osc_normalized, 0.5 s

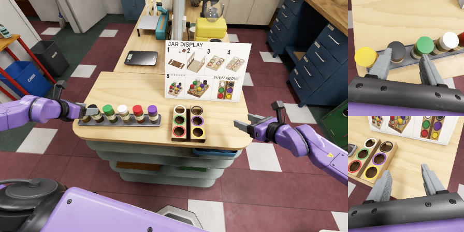R 531 -157 153, 61 53 -59, 65 -76 0, 60. L 429 492 135, 66 -7 -75, -12 -99 -1, 57. Base. Camera 121 20 660, 57 16 -81, 27 -96 0

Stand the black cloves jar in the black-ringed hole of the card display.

[0.000, 0.000, 0.000, 0.000, 0.000, 0.000, -0.29, 0.055, 0.071, 0.001, 0.009, -0.170, 0.478, -0.22, 0.000, 0.000, 0.000]
